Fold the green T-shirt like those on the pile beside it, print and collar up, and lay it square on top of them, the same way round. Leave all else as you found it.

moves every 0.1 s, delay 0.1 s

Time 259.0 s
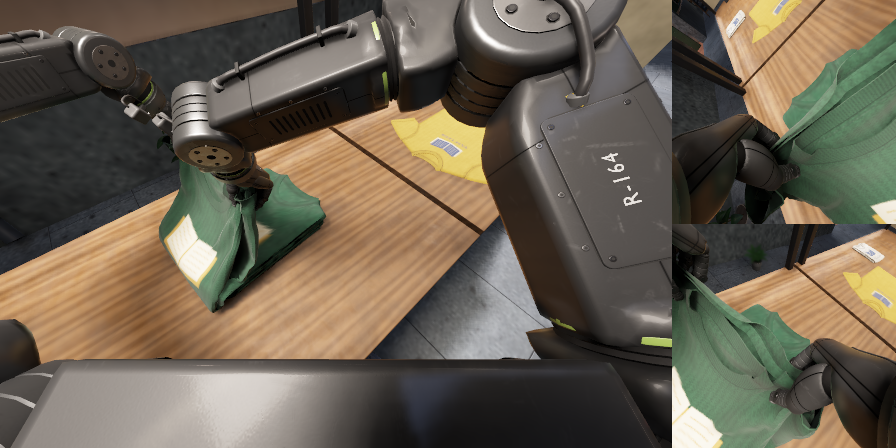C556 R452580318455588482543539582002t513532605i517546606m503546605r489540603l477541592e535514303 L417580352473595483438470427002t516468604i518453606m504454605r489458603l477458592e386524275 E500556

R487499486 L487499486e491504487 B510489500
R488499486 L488499486e492504488 B509490500
R489499487 L488499487 B508491500
R489500489 L490499489 B507492500
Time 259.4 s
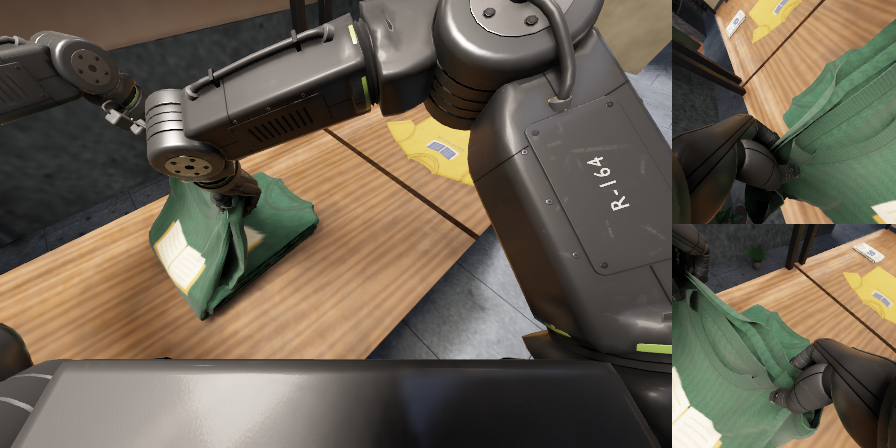C556 R448580314455588482543539582002t513532605i517546606m503546605r489540603l477541592e531514302 L412580348473595483438470428002t516468604i518453606m504454605r489458603l477458592e383525270 E500556

R491499490 L491499490 B506493500
R493499491 L493499491 B505495500
R495499493 L494499493 B504496500
R496499494 L496498494 B503497500
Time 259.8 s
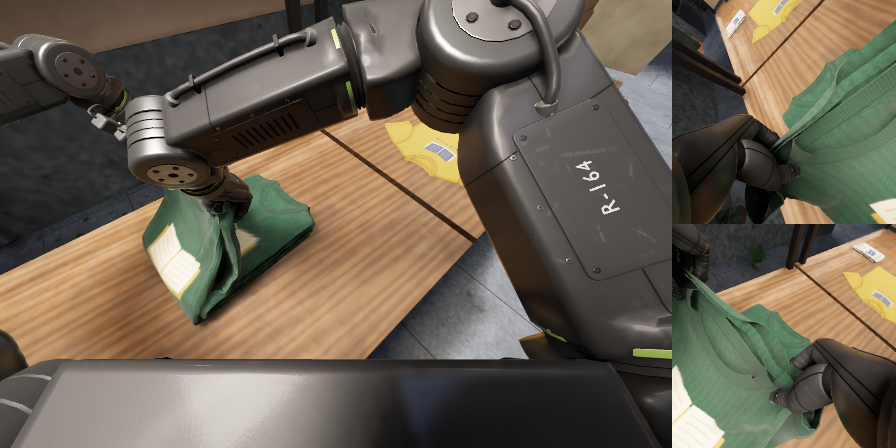C556 R445580312455588482543539582002t513532605i517546606m503546605r489540603l477541592e528515301 L409580345473595483438470427002t516468604i518453606m504454605r489458603l477458592e381527267 E500556

R497499496 L497499495 B502497500
R499499497
hold
hold
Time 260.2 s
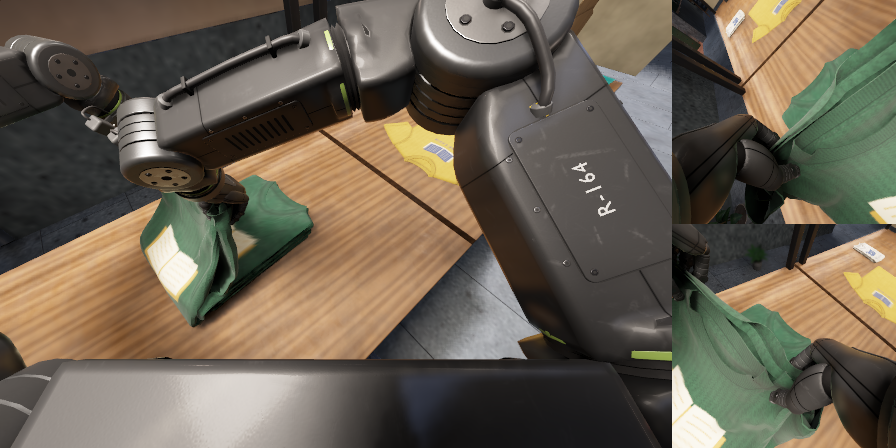C556 R444580311455588482543539582002t513532605i517546606m503546605r489540603l477541592e527515301 L408580344473595483438470428002t516468604i518453606m504454605r489458603l477458592e380527266 E500556

hold
hold
hold
hold
hold
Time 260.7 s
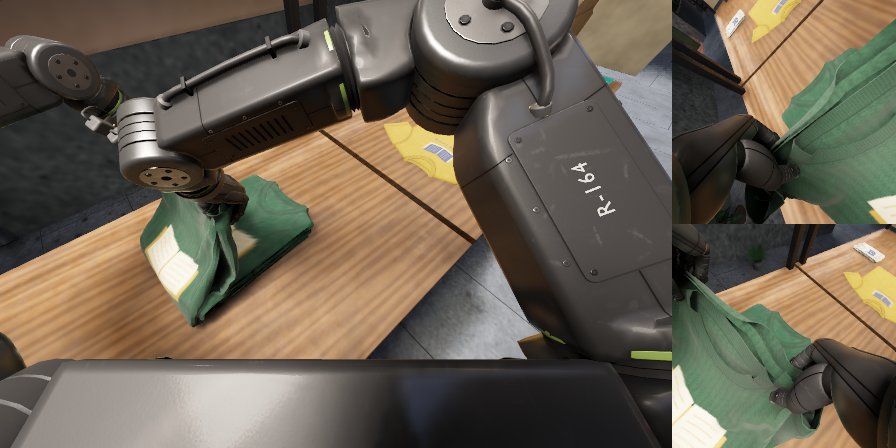C556 R444580311455588482543539582002t513532605i517546606m503546605r489540603l477541592e527515301 L408580344473595483438470428002t516468604i518453606m504454605r489458603l477458592e380527266 E500556

R505504502499500501500e505511507 L505504503499500501500
R509510506497501501500e510520512 L508510507497500503500e507503516
R512515510495501501500e514530517 L512514510496500504500
R514517512495502502500e515532517 L513517512496500504500
R514518512495502502500e515530515 L514517512496500504500
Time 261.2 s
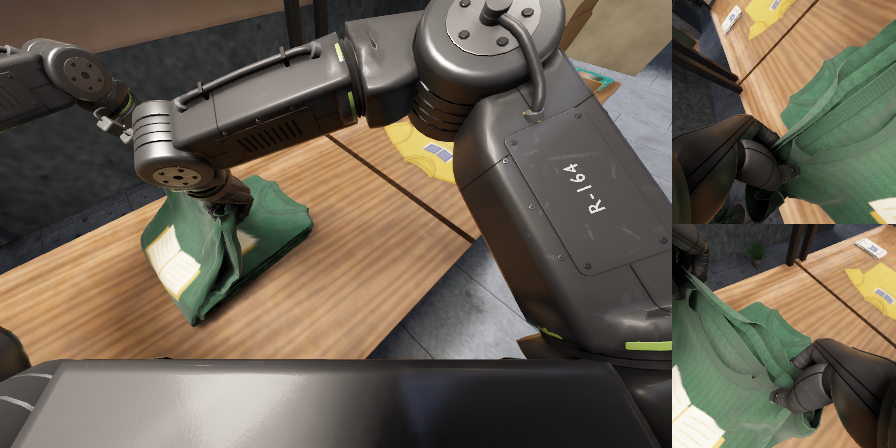C556 R445583312455587480543541580002t513532605i517546606m503546605r489540603l477541592e529519304 L410583346471594481439467428002t516468604i518453606m504454605r489458603l477458592e382528269 E500556

R513517511495502502500e514523511 L513517511496501504500
R513518510495501501500 L513517511496501504500
R514517511495501501500 L513517511496501504500
R514518511495501502500e514523509 L514517512496500504500
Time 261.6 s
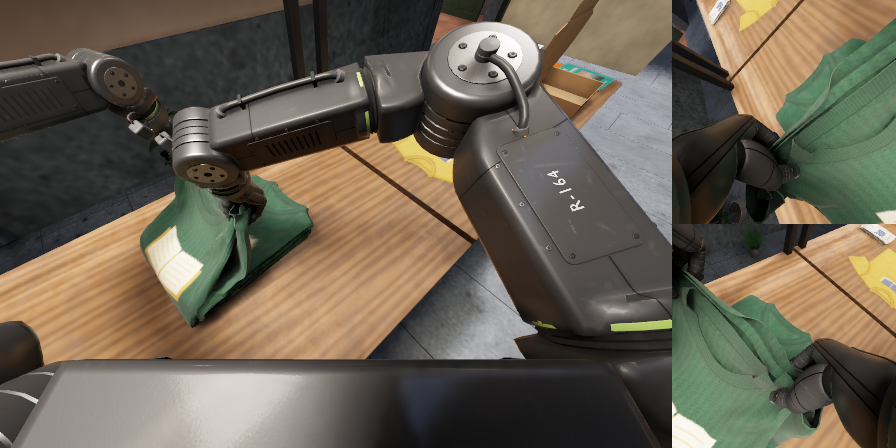C556 R449588316453585476544546577002t513532605i517546606m503546605r489540603l477541592e534527308 L413588349467592477440461430002t516468605i518453606m504454605r489458603l477458592e386527276 E500556

R514518512495502502500e516527509 L514517512496500505500
R514519512495501502500e516527508 L515519512496500505500
R515519512495501502500e515523506 L515519512496500505500
R515520512495501502500e515521505 L515520512496499504500
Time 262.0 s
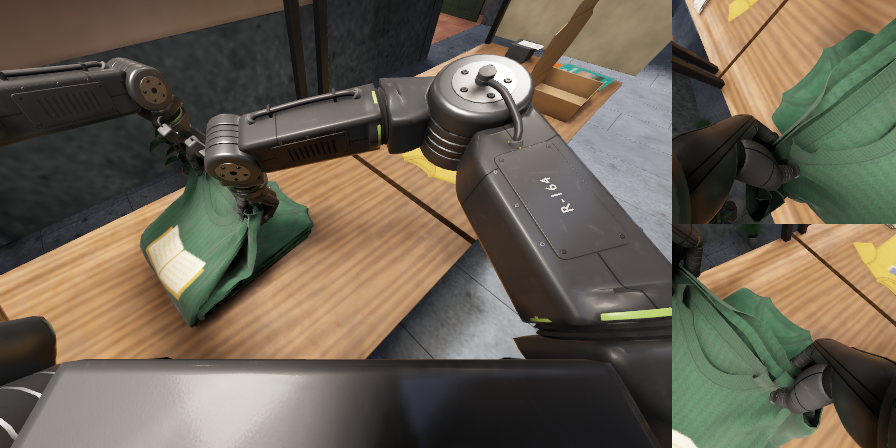C556 R453594320451583472544551574002t513532605i517546606m503546605r489540603l477541592e539534310 L417594353463589472442455433002t516468605i518453606m504454605r489458603l477458592e392528284 E500556

R515520512495501502500e515517504 L515520512496499504500
R514520513496500502500e513513503 L515520513496499504500
R514520513496500503500e511512503 L514519512496500505500
R514518512496500503500 L514518512496500505500
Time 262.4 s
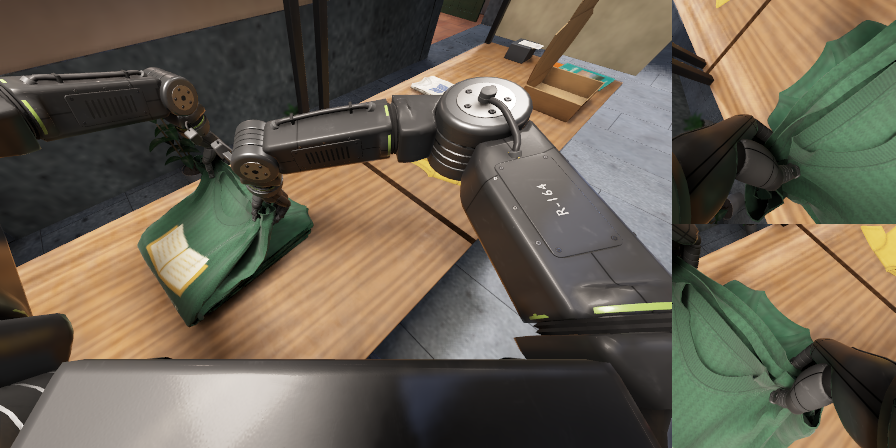C556 R457600324449580468543556571002t513532605i517546606m503546605r489540603l477541592e543539312 L421600357460586467444449434002t516468605i518453606m504454605r489458603l477458592e398530291 E500556

R513517511495500503500 L513516511496500505500
R512515510 L512515510496500504500
R511513508497500502500 L511513508497500503500
R510512508498500501500 L510511508498500503500
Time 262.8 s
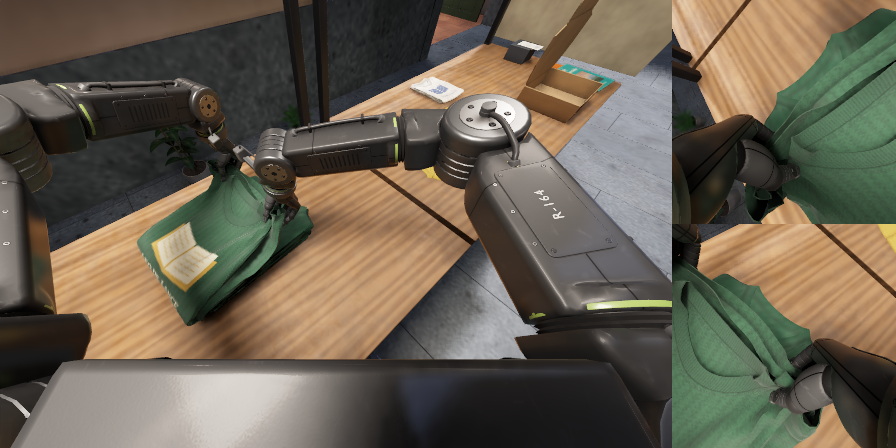C556 R460607327447577464542561568002t513532605i517546606m503546605r489540603l477541592e547544312 L424607361456582463447443437002t516468605i518453606m504454605r489458603l477458592e406533298 E500556

R510511507 L510510507498500502500
R509510506499500501500 L509509506498500502500
R509509506499500501500 L509509506498500502500
R508508506499500501500 L508508505499500502500
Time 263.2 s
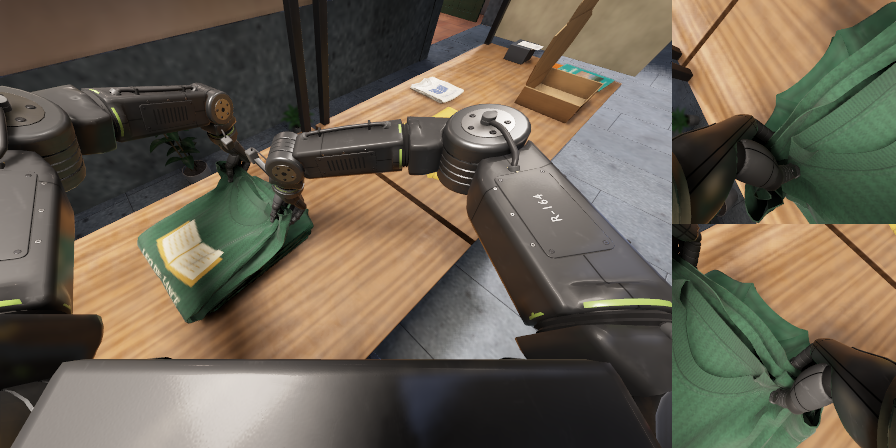C556 R463611330446575463541562567002t513532605i517546606m503546605r489540603l477541592e549547313 L427610364454579461449440439002t516468605i518453606m504454605r489458603l477458592e411537302 E500556

R507507506499500501500 L508507505499500502500
R506506505499500501500e504511500 L507506505499500502500
R506504504 L506505504499500502500
R505503502 L504503502499500502500
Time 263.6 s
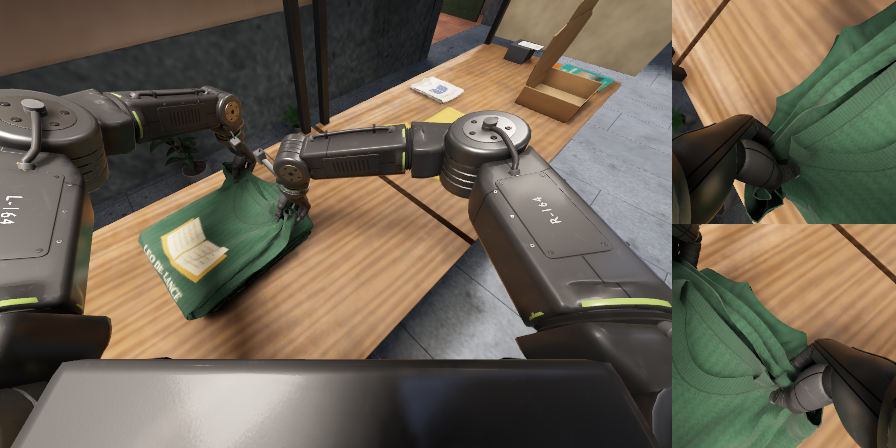C556 R464613332445574462540564566002t513532605i517546606m503546605r489540603l477541592e551549313 L429613366452578459450438440002t516468605i518453606m504454605r489458603l477458592e415539304 E500556

hold
hold
hold
hold
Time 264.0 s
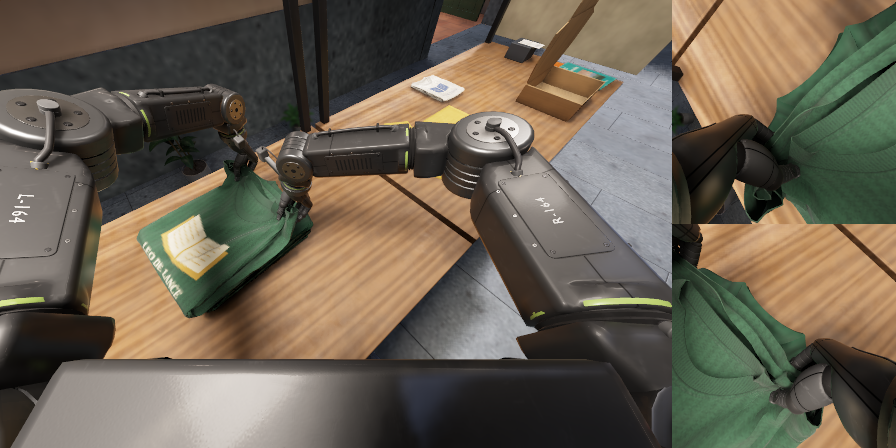C556 R465612333445574461540564566002t513532605i517546606m503546605r489540603l477541592e552549313 L430612366451577458451436440002t516468605i518453606m504454605r489458603l477458592e417539305 E500556

hold
R501499499
hold
R502500500 L502500500500499500500
R503502501 L503502501
R505505502500500499500 L505505502
R505506503 L506506503499500500500
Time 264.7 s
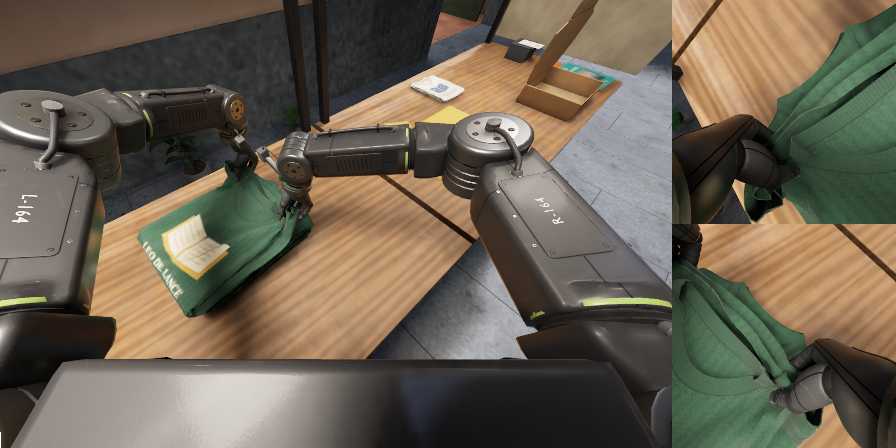C556 R466613333445574461540564566002t513532605i517546606m503546605r489540603l477541592e552549313 L430613367451577458451436440002t516468605i518453606m504454605r489458603l477458592e418540305 E500556

R506506503500500498500 L506506503499500499500
R506506503500500498500 L506506503
R506506503500500498500 L505506503
R505506503500501498500 L506506502
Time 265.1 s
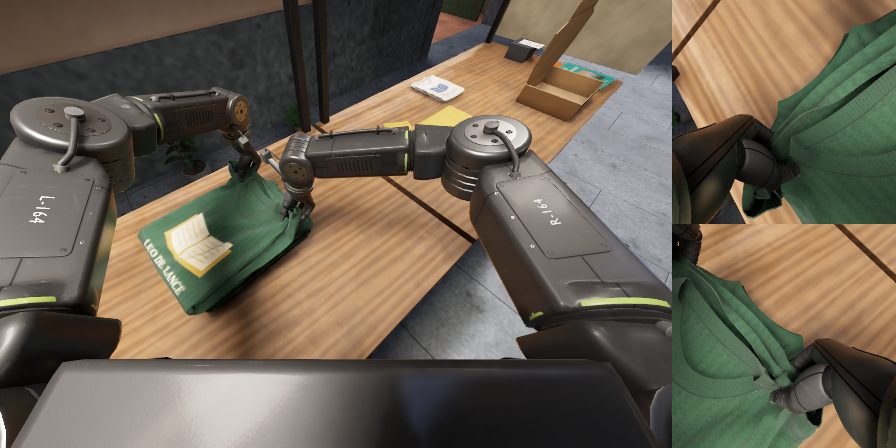C556 R467615334447575461541563566002t513532605i517546606m503546605r489540603l477541592e552550313 L431615368452577457451436441002t516468605i518453606m504454605r489458603l477458592e420542306 E500556

Rt501517493i500490496m501496498r500500499l499501500 L504504501500500500500t499484494i499510496m500504498r500500499l499499500
R502501500500500499500t501510497i500494498m500498499r500503499l499504500 L502501499t498492497i499505498m500502499r500497499l499496500
R501498498t500498499i500504499m500505500r500510500l499511500 L500498498t497503500i499497500m500496500r501493500l498490500
R500497497t499499500i499502500m500501500r501505500l501507500 L500496497t497501500i500499500m500499500r501495499l500494500
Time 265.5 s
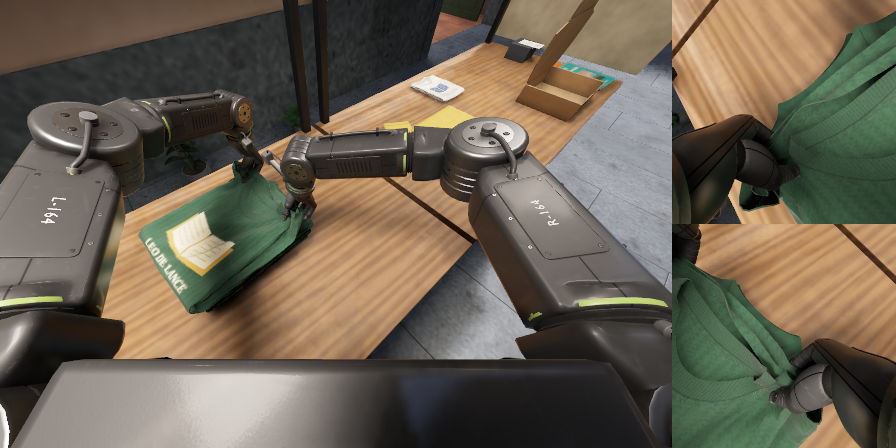C556 R468616335448576461542563565003t513531605i518547606m503547606r489542602l476543592e551551313 L432616369452577457451436441004t516469605i518452606m503453605r489456602l477456592e422544307 E500556

R500496497t499495499i499505499m500505499r501508499l500509500 L499496497t497506500i500495499m500494500r501492499l501492500
R500496496t499497500m500502500r501503500l501503500 L499495497t497503500i500497499m500497500r500497500l501498500
R501497498501501498500t499493500i500507499m500506500r500507500l500506500 L501496498501500498500t498507499i500494499m500494500r500493500l500494500
R503498500503501496500t500497500i500503500m500502500r500503500l500503500 L503497500503500496500t499502500i500498500m500499500r500497500l500497500
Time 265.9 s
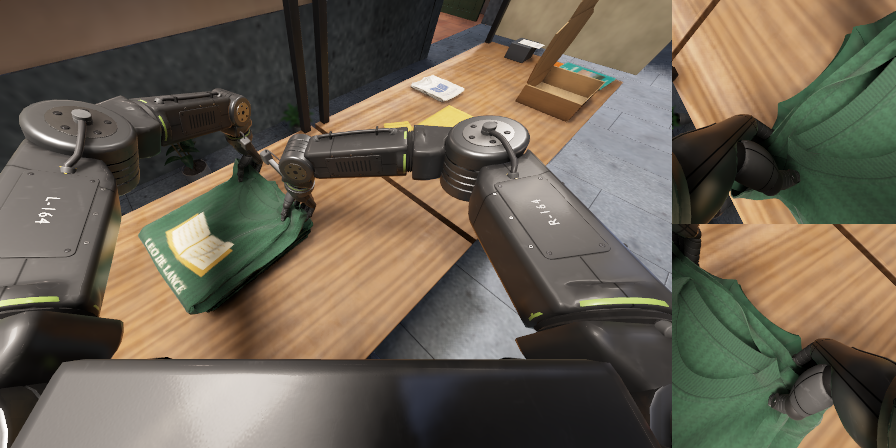C556 R468615334448576461542563565012t513527604i517552605m503551605r490551602l477552592e551550313 L432615368452577457451436441013t512473605i518448605m504448605r490449602l477448592e421543307 E500556

R505498502505502493500t500494500i500505500m500506500r500507500l500507500 L505499501505500494500t500505500i500495500m500495500r500493500l500493500e495497498
R506499503506501492500t500499500i500501500m500502500r500503500l500503500 L505499503507501493500t501501500i500499500m500499499r500498500l500497500
R506499503507502491500t500495500i500505500m500506500r500507500l500507500 L506499503507501492500t501506500i500494500m500493500r500493500l500493500
R506499504507502491500t500499500i500502500m500502500r500502500l500502500 L506498503508501492500t501501500i500498500m500498500r500498500l500499500
